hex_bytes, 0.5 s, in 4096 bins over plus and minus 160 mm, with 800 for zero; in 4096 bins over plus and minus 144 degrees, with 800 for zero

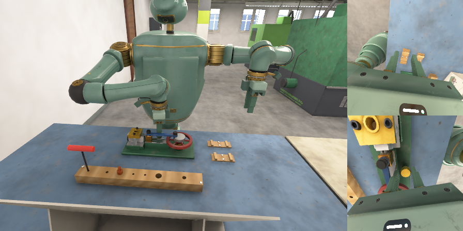R -56 411 625, 0 100 0, -11 0 99, 31. L 314 290 633, 0 100 0, -7 0 -100, 34. Base. Camera 473, 1 46 89, 100 -2 0

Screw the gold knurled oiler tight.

8098057F38028024D8B73800800800800800800B14800800800
